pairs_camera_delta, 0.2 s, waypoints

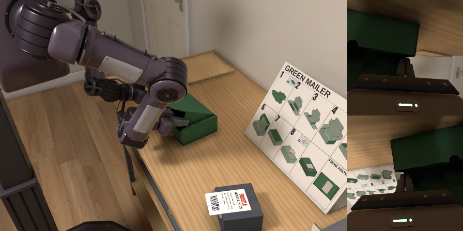R 39 23 1259, 81 5 59, -46 -57 68, 2. L -63 -80 1412, 80 4 60, -54 -41 74, 2. Base. Camera 860, -6 -80 -59

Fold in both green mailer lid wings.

R: position x=+0 y=+0 z=+0 rotation rx=+0.0 ry=+0.0 rz=+0.1 grip=+20 | L: position x=+0 y=+0 z=+0 rotation rx=-0.1 ry=+0.0 rz=+0.0 grip=+20 | base forward=+0 left=+0 turn_left=+0.0
